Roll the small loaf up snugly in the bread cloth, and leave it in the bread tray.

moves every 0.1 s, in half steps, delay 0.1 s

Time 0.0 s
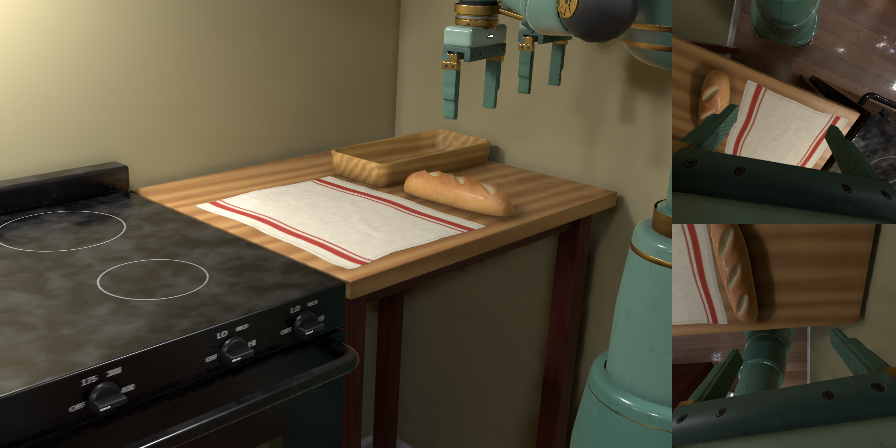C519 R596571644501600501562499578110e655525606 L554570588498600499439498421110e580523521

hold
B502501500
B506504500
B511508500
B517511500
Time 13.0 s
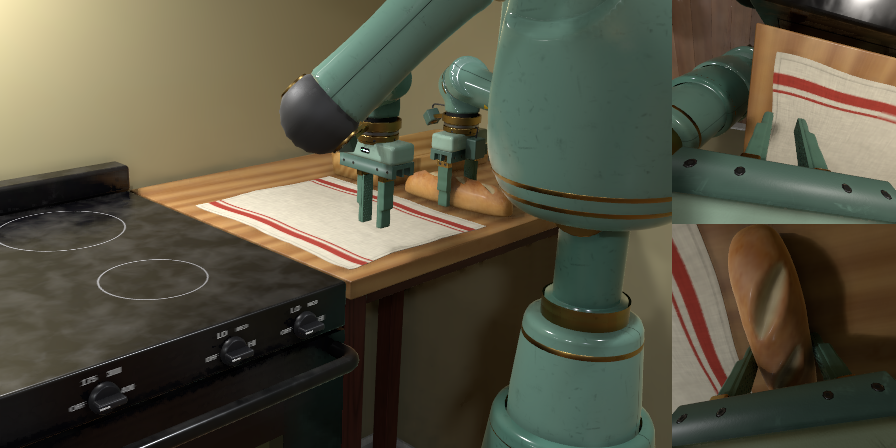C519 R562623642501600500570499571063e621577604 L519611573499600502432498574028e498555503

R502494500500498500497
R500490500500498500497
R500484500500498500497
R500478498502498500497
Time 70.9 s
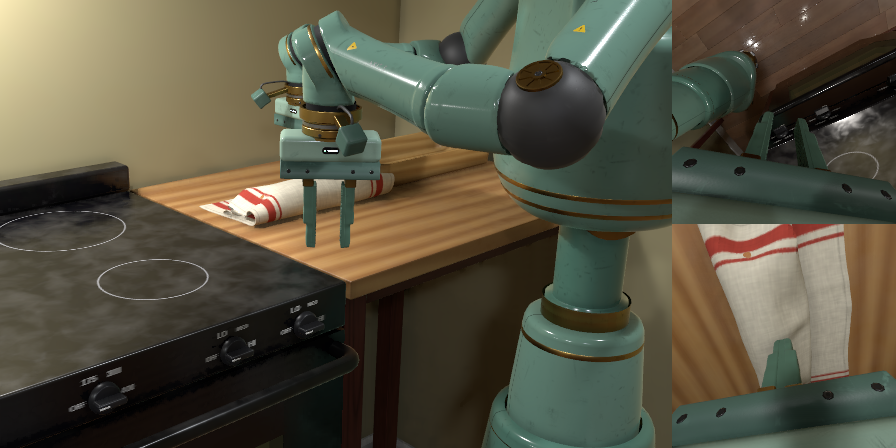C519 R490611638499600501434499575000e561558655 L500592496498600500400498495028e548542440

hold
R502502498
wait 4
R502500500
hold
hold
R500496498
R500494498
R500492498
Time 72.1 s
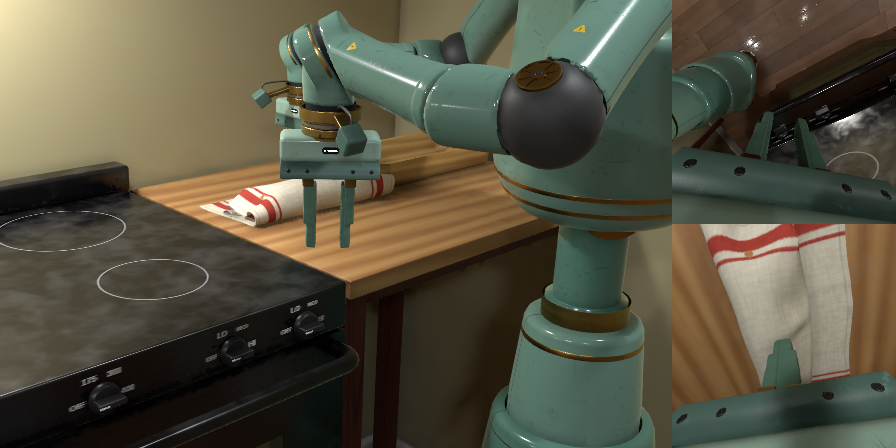C519 R490610638499600501434499575000e561558655 L500592496498600500400498495028e548542440

R501492496500500500514
R503494493
R505496493500500500515
R507498491
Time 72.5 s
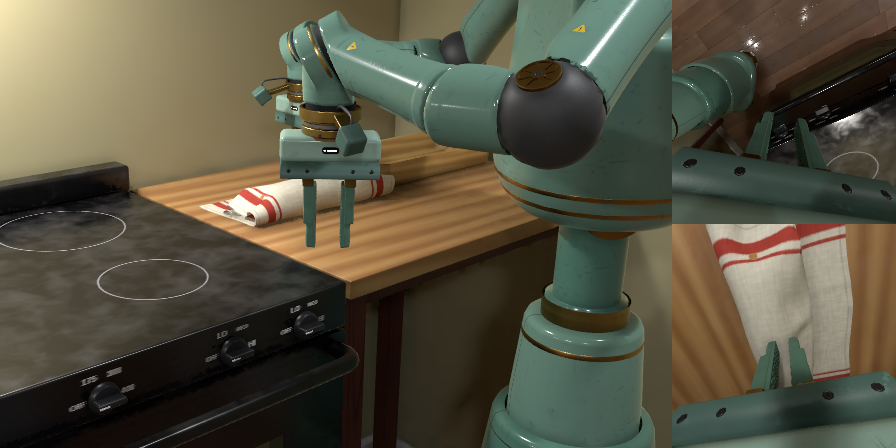C519 R490609637499600501434499575014e561558655 L500592496498600500400498495028e548542440

R506498489
R504502489
R503506491
R503508493
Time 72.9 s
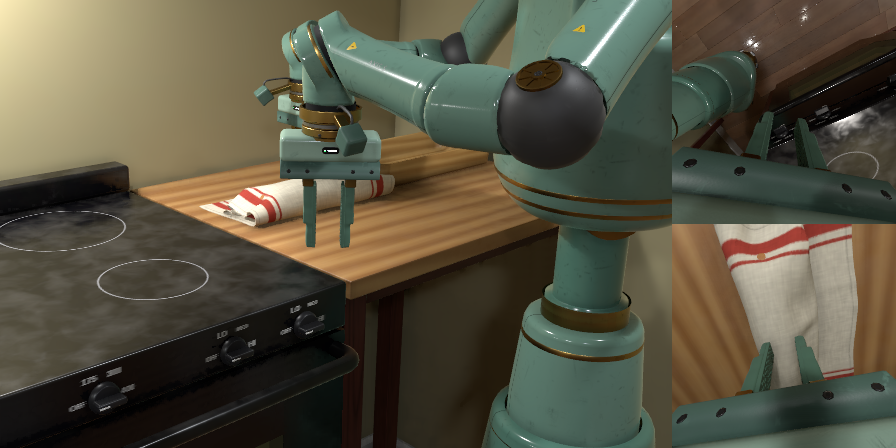C519 R491609635499600501434499575028e561558655 L500592496498600500400498495028e548542440

R501506496
hold
R502500500
hold
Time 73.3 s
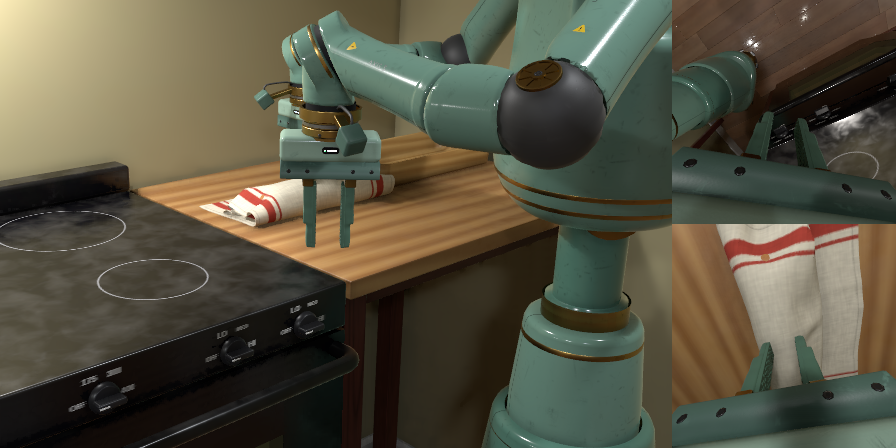C519 R492610634499600501434499575028e561559654 L500592496498600500400498495028e548542440

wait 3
R500500500
R500502500
hold
R500504500
hold
hold
R500502500
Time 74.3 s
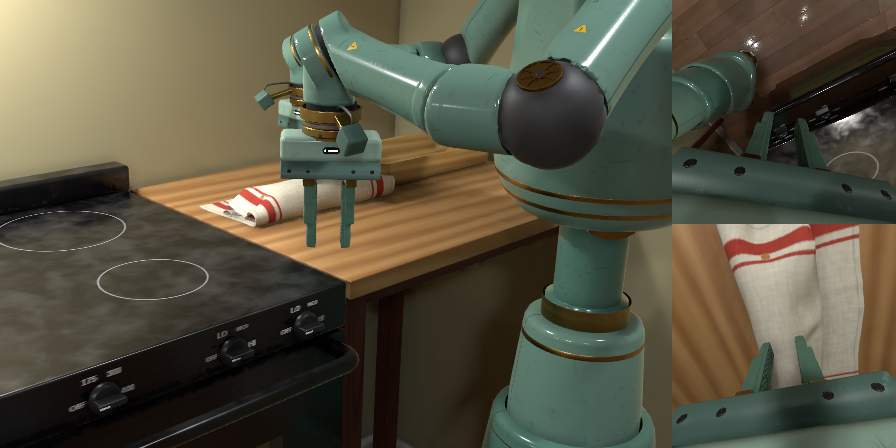C519 R492610634499600501434499575029e561559654 L501592496498600500400498495028e548542440

hold
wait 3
R500502500500500500497
R500502500500500500508
R500502502500500500497
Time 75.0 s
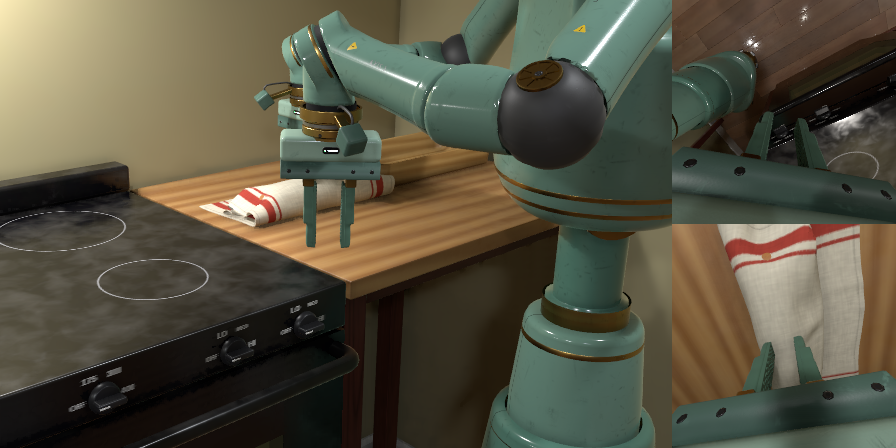C519 R492610634500600501434499575026e561559654 L501592496498600500400498495028e548542440

hold
R500500502500500500497
hold
R500502502500500500497
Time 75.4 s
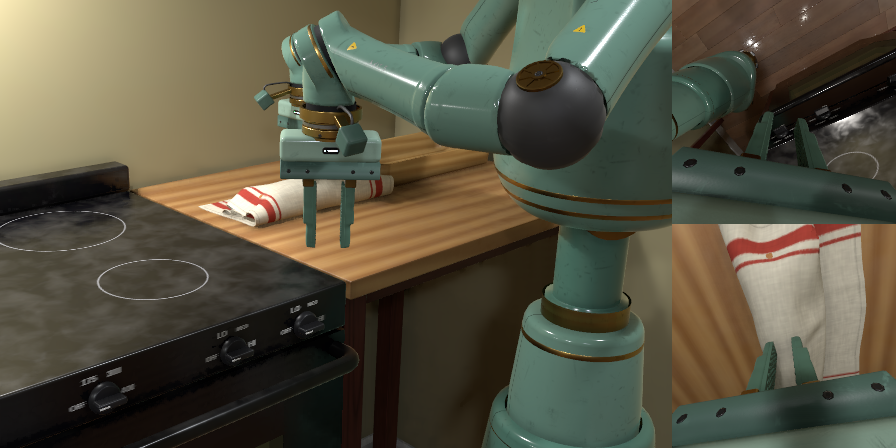C519 R492610634500600501434499575020e561559654 L500592496498600500400498495028e548542440

hold
R500502500502500500497
hold
R500502500500500500497
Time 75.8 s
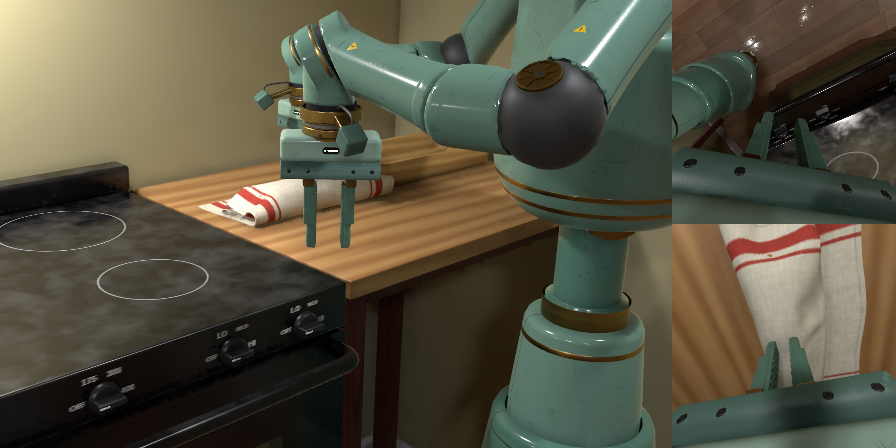C519 R492610634500600501434499575015e561559654 L501592496498600500400498495028e548542440

hold
R500502502500500500497
hold
R500502502500500502497
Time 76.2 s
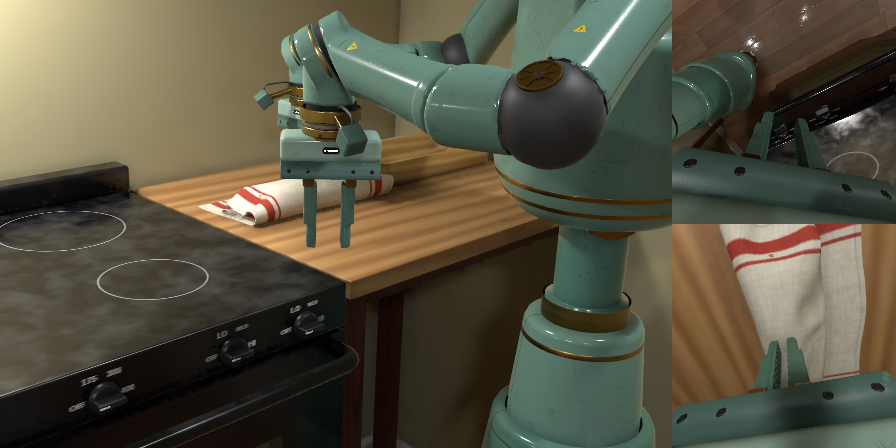C519 R492610634500600501434499575010e561559654 L501592496498600500400498495028e548542440

hold
R500504502500500500500
hold
R500502502500500500497
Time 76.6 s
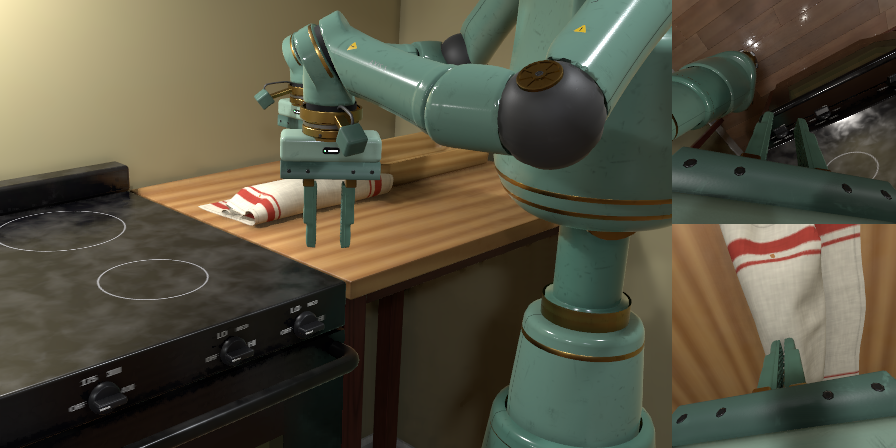C519 R492610634499600501434499575004e561559654 L501592496498600500400498495028e548542440

hold
hold
R502502500
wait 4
R502504500
hold
hold
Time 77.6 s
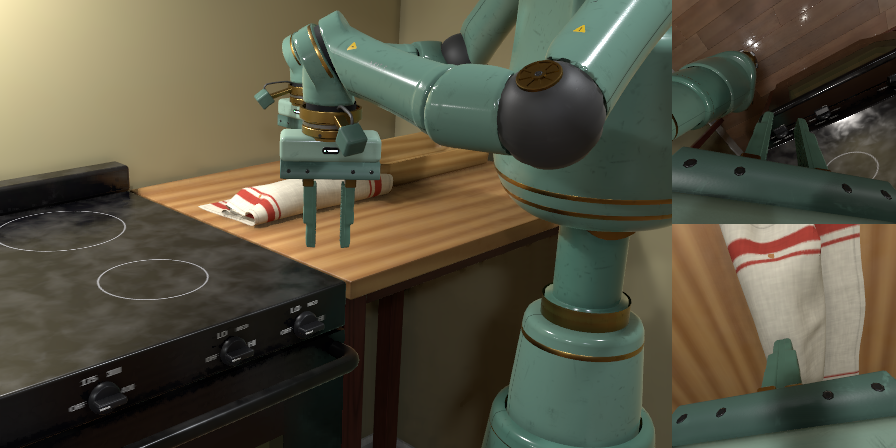C519 R492610634499600501434499575000e561559654 L500592496498600500400498495028e548542440

R500502502
hold
hold
R502502500
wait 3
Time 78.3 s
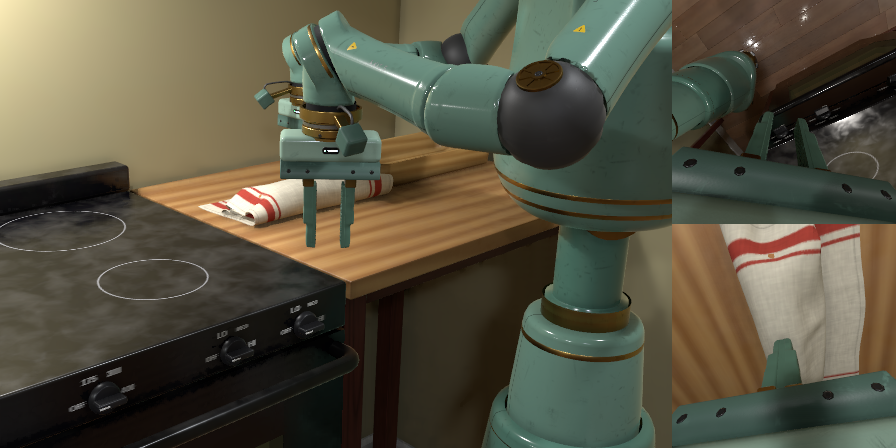C519 R492610634499600501434499575000e561559654 L500592496498600500400498495028e548542440

hold
R502500500502500500500
R504500497
R506500497504498501500
R505502495
R505500495502500502500
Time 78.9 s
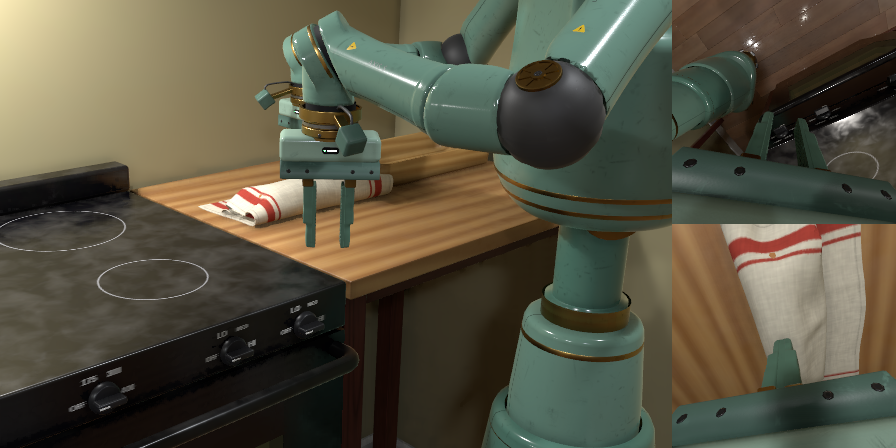C519 R492610634499600502433498575000e561559654 L500592496498600500400498495028e548542440

R505500495
R505500495502500502500
R505500495502500502500
R505502495502500502500
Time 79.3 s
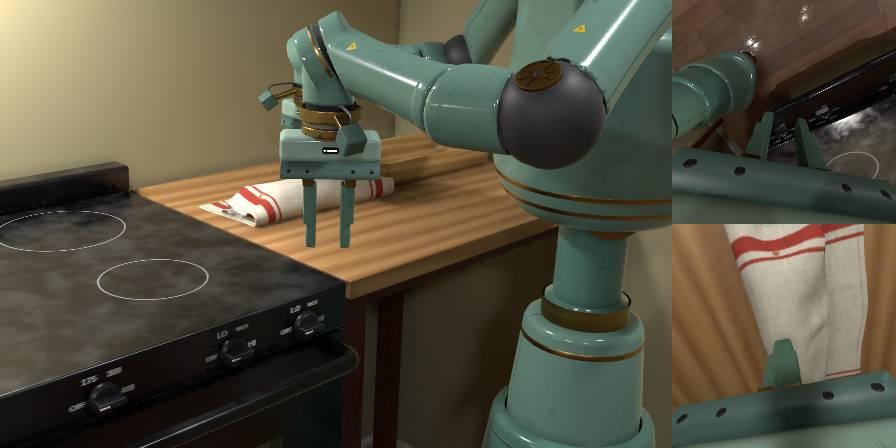C519 R493610633498600504433496574000e562559654 L500592496498600500400498495028e548542440

R505502495502500502500
R505502495
R507502495500500502500
R507502495502500502500
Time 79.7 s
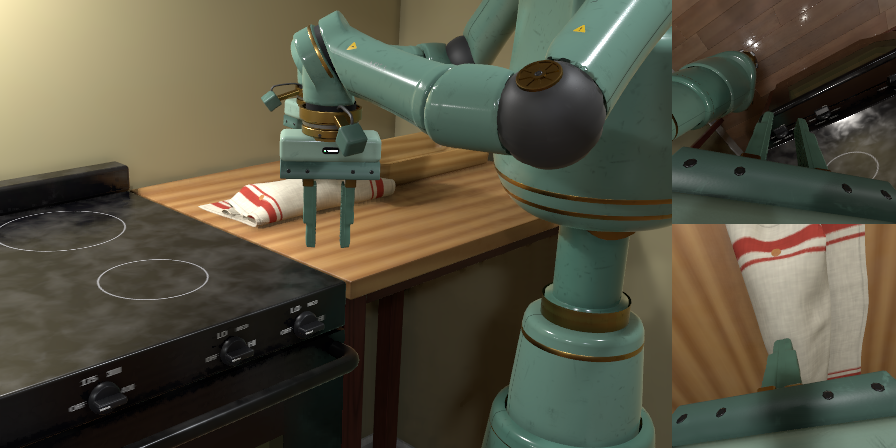C519 R494610632496600506433493574000e563559654 L500592496498600500400498495028e548542440

R505502495502500502500
R503500495502500502500
R505502495
R505502495502500502500
